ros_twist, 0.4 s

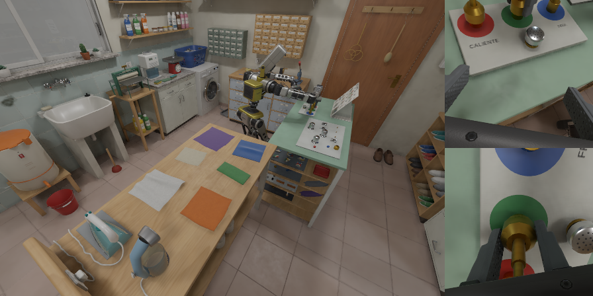R 507 -350 897, 0 0 -100, -70 72 0, 37. L 519 -142 952, -11 -77 -63, -99 14 0, 110. Base. Camera -1332 -1322 1797, 44 64 -63, 83 -56 1

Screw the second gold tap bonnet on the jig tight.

right_twist: {linear: {x: 0.001, y: 0.000, z: -0.001}, angular: {x: 0.00, y: 0.00, z: -0.01}}
right_gripper: {position: 0.051}
left_twist: {linear: {x: 0.000, y: 0.000, z: 0.000}, angular: {x: 0.00, y: 0.00, z: 0.00}}
left_gripper: {position: 0.110}
cmd_vel: {linear: {x: 0.000, y: 0.000}, angular: {z: 0.000}}
